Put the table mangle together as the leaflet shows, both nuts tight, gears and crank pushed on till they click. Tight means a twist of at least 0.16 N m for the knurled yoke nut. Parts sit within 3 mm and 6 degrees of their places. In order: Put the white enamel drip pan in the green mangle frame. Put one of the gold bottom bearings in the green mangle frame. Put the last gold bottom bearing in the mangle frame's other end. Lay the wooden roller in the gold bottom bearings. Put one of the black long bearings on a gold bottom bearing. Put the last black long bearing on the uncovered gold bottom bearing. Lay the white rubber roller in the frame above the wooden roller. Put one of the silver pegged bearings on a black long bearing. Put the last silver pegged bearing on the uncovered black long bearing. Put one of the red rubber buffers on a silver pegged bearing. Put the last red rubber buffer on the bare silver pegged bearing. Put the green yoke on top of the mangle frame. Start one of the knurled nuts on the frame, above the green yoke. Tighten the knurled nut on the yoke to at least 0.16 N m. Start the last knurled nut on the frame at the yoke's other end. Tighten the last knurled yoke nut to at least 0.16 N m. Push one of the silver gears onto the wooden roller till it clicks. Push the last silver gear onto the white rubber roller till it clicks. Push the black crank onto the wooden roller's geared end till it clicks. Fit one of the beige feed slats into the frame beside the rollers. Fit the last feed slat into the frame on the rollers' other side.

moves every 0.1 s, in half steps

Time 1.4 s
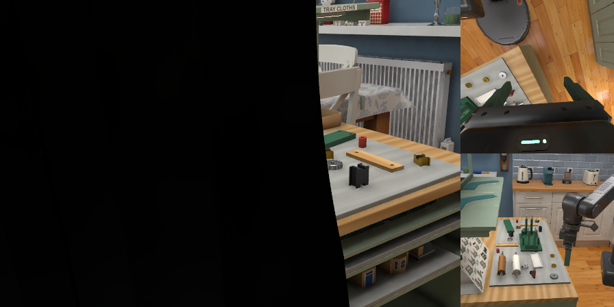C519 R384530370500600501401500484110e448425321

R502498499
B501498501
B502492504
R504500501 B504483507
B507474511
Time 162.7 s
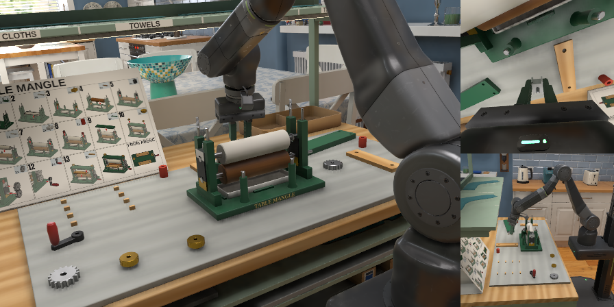C519 R505577501496598519403500475022e535466423

R524410483500494500500
R529410481500492500500
R529414479500492500500
R526418478500492500500
R528420477499490498500
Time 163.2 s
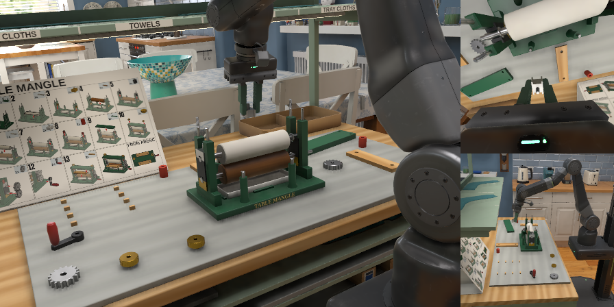C519 R512554496494598519405500468022e545456410

R532426476499490498500
R540442471500490500500
R549460465500490500500
R555474463500488500500
R557484464500486500500
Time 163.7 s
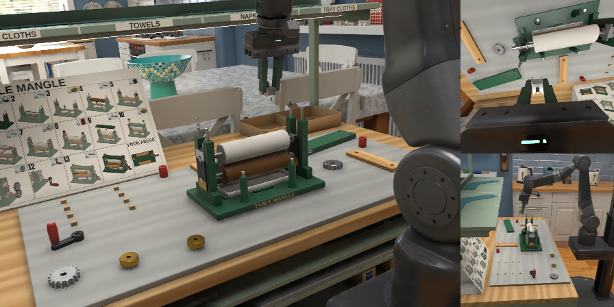C519 R525542488492598518409500458022e555450398

R556488467500488500500
R551490471499490498500
R543496472
R535502474500496500500
R524508479
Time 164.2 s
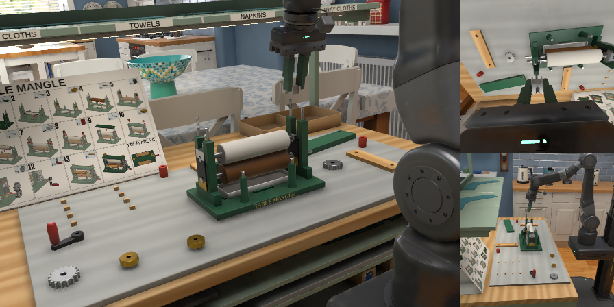C519 R536541480491598518412501452022e562447389

R516512486
R510520492
R504524494
R501528497
R499530498
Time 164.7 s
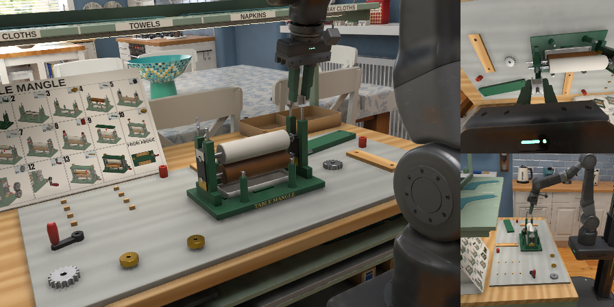C519 R538548479491598517412501452022e563447389

R499530498
R501524497
R502516499
R501510497
hold
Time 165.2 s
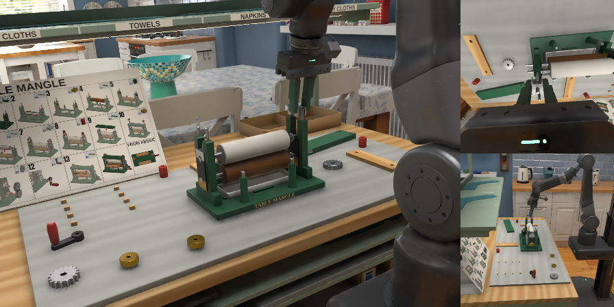C519 R538553479491598517412501452022e561448391

hold
R500500500
hold
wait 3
R499500498
R499504496
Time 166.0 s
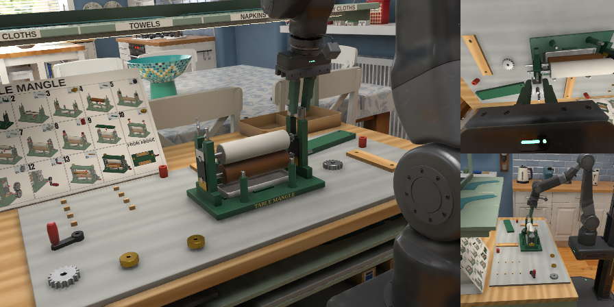C519 R538553479491598517412501452022e561448392

R499506496
R499504498
R500504500
R499506498
R499506498
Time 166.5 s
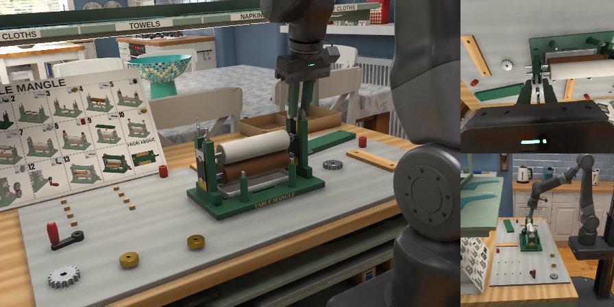C519 R538555478491598517412501452022e561448392

R499504498
R499506498
R500510500
R499512498
R499508498
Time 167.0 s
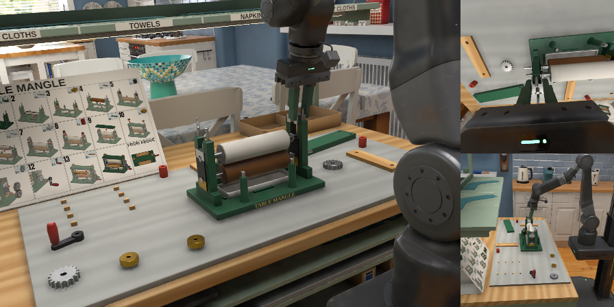C519 R538557478491598517412501452022e560448393

R499506498
R499508498
R499508498
R499510498
R499510498
